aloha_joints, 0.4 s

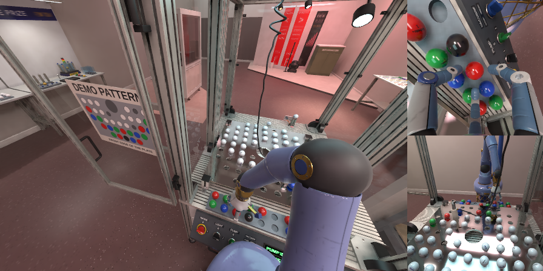R joints -11 23 14 136 -15 22 -83, 353 125 60, 1 0 -100, -50 87 0, 55, tips 0 -35 147, 31 17 147, -30 18 147. Torso joints 542. Base. Head 20 39. Camera 21 181 778, 73 27 -63, 34 -94 0
[-0.190, 0.408, 0.238, 2.366, -0.261, 0.384, -1.443, 0.38, 0.000, -0.035, 0.147, 0.031, 0.017, 0.147, -0.030, 0.018, 0.147, 0.542, 0.000, 0.000, 0.000, 0.351, 0.680]

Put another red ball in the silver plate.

[-0.228, 0.486, 0.190, 2.361, -0.305, 0.309, -1.408, 0.29, 0.000, -0.028, 0.147, 0.025, 0.014, 0.147, -0.024, 0.014, 0.147, 0.542, 0.000, 0.000, 0.000, 0.349, 0.682]
